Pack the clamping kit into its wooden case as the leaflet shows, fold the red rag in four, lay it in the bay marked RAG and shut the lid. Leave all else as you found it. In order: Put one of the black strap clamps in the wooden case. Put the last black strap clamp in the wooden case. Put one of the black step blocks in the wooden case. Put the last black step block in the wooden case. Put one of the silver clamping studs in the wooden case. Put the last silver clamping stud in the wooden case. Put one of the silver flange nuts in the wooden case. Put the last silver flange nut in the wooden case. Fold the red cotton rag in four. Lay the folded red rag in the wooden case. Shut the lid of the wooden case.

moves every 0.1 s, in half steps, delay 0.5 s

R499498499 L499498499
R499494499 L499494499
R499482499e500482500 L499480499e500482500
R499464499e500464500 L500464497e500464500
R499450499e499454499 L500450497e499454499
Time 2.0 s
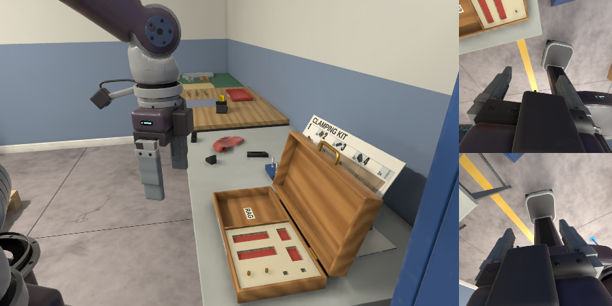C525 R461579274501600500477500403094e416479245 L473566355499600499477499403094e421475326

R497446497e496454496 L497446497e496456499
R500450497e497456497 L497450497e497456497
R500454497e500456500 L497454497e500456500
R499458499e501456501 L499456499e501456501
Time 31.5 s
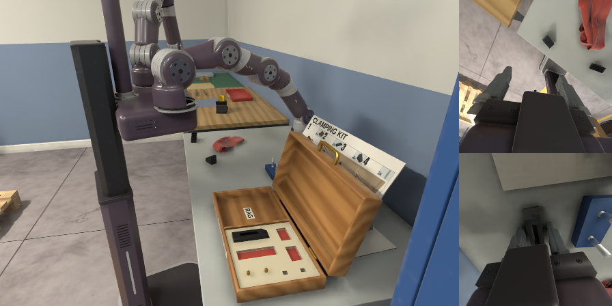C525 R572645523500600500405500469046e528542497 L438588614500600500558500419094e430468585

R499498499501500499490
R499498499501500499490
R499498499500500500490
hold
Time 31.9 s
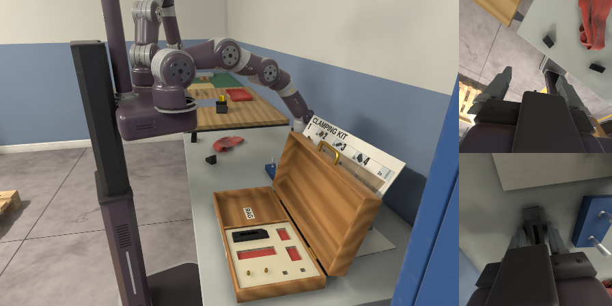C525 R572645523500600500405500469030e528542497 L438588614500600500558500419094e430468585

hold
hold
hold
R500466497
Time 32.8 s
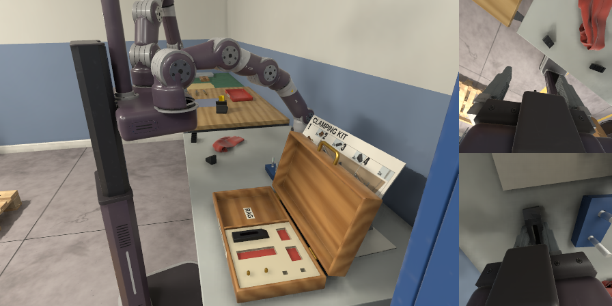C525 R572643523500600500405500469030e528540497 L438588614500600500558500419094e430468585

R423454468499498501500
R410464462499496501500
R403472455
R406472452500498503500
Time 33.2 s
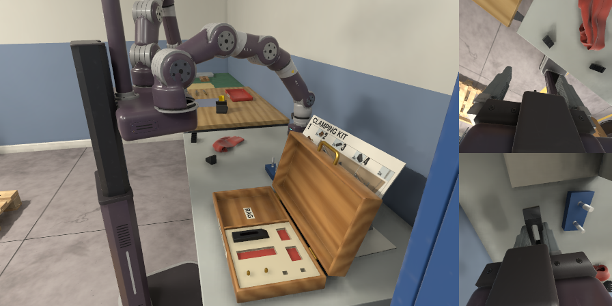C525 R569625522501600500405501469030e525520496 L438588614500600500558500419094e430468585

R415476445500498503500
R427478434
R441480419499498501500
R456480409
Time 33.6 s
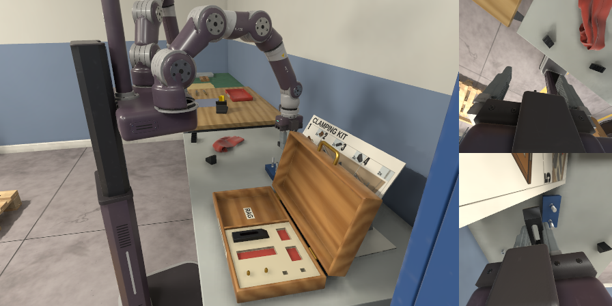C525 R552617514501600500406501467030e517504493 L438588614500600500558500419094e430468585

R467482400499498501500
R472484394
R473486392
R473490392500498500500
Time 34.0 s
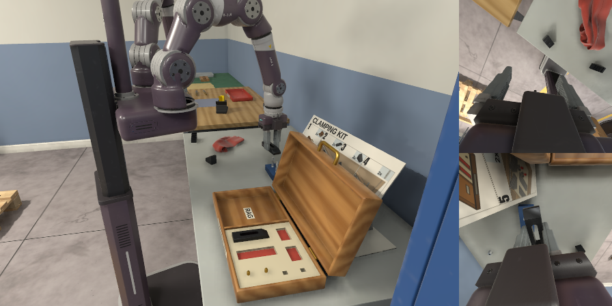C525 R537613501501600500406501466030e511494486 L438588614500600500558500419094e430468585

R478494394500488500500
R479500392499476501500
R479508392497462500500
R479514392499450499500
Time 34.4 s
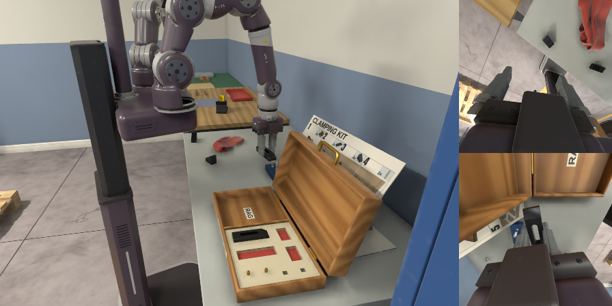C525 R531610480500600500406500465030e509488473 L438588614500600500558500419094e430468585

R480518393500446500500
R480520393499444501500
R480522393499444501500
R480522393499442499500
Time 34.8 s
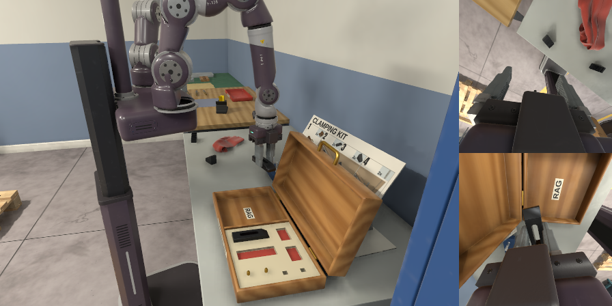C525 R527611458500600500413500450030e509487458 L438588613500600500558500419094e430468585

R482520392499442499500
R480520393499444499500
R480522393500444500500
R482522395500444500500
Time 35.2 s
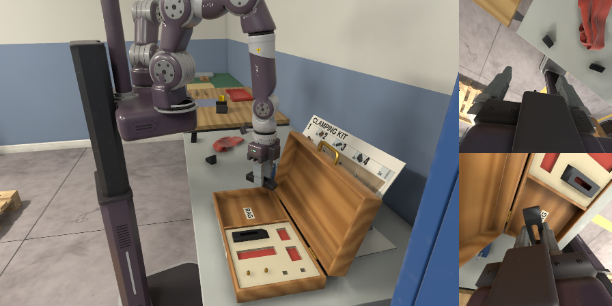C525 R523616436500600501440500420030e510491441 L438588613500600500558500419094e430468585

R482522392497442500500
R482522400497446500500
R486534428499462499500
R491544462499478499500
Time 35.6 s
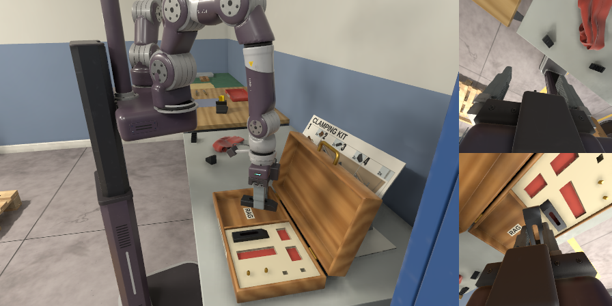C525 R520621414500600501477501403030e506497424 L438588613500600500558500419094e430468585

R496532486
R498512496
hold
hold
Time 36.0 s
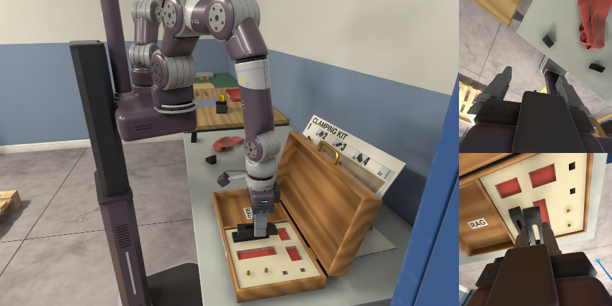C525 R517627395500600501513501401030e502505411 L438588613500600500558500419094e430468585

hold
hold
hold
hold
